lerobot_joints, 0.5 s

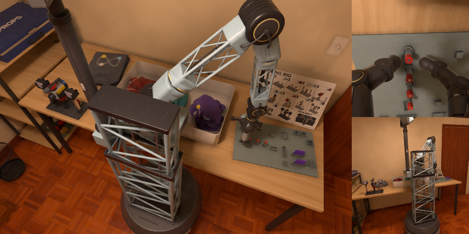R joints 63 40 2 130 9 9 -74, 305 -415 75, 5 1 -100, 100 6 5, 29, tips 0 -27 176, 30 122 160, 0 25 178, -30 121 160. Torso joints 581. Base. Camera -507 -310 1181, 57 22 -79, 36 -93 0
{"j1.pos": 63.0, "j2.pos": 39.8, "j3.pos": 2.1, "j4.pos": 130.0, "j5.pos": 9.4, "j6.pos": 9.4, "j7.pos": -73.8, "grip.pos": 19, "thumb_x.pos": 0.0, "thumb_y.pos": -27.3, "thumb_z.pos": 175.5, "index_x.pos": 30.3, "index_y.pos": 121.9, "index_z.pos": 159.6, "middle_x.pos": 0.0, "middle_y.pos": 24.6, "middle_z.pos": 177.7, "ring_x.pos": -30.3, "ring_y.pos": 121.3, "ring_z.pos": 160.0, "t1.pos": 581.0, "forward.pos": 0.0, "left.pos": 0.0, "turn_left.pos": 0.0}

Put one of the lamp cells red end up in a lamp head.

{"j1.pos": 63.6, "j2.pos": 41.3, "j3.pos": 2.9, "j4.pos": 130.2, "j5.pos": 9.2, "j6.pos": 7.1, "j7.pos": -74.2, "grip.pos": 14, "thumb_x.pos": 0.0, "thumb_y.pos": -24.7, "thumb_z.pos": 175.2, "index_x.pos": 30.3, "index_y.pos": 124.1, "index_z.pos": 157.5, "middle_x.pos": 0.0, "middle_y.pos": 20.6, "middle_z.pos": 176.8, "ring_x.pos": -30.3, "ring_y.pos": 123.8, "ring_z.pos": 156.9, "t1.pos": 581.1, "forward.pos": 0.0, "left.pos": 0.1, "turn_left.pos": 0.0}
